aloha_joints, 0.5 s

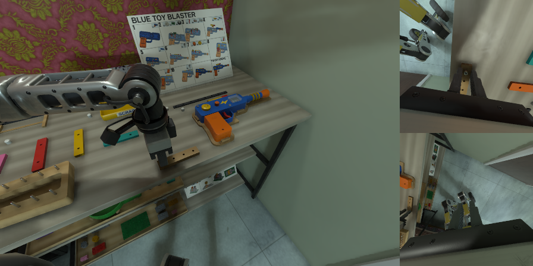R joints -6 132 34 112 -43 93 -126, 322 -269 287, 0 0 -100, -26 -97 0, 15. L joints 80 51 -84 125 -96 92 19, 352 170 32, 0 0 -100, 82 57 0, 19. Torso joints 309. Base. Head 12 45. Camera 120 17 385, 69 15 -71, 21 -98 0
[1.401, 0.886, -1.462, 2.178, -1.674, 1.612, 0.323, 0.18, -0.112, 2.296, 0.595, 1.953, -0.748, 1.627, -2.203, 0.14, 0.309, 0.000, 0.000, 0.000, 0.211, 0.785]

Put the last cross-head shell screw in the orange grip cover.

[1.399, 0.883, -1.463, 2.180, -1.677, 1.611, 0.329, 0.14, -0.112, 2.295, 0.594, 1.953, -0.748, 1.627, -2.203, 0.14, 0.309, 0.000, 0.000, 0.000, 0.211, 0.785]
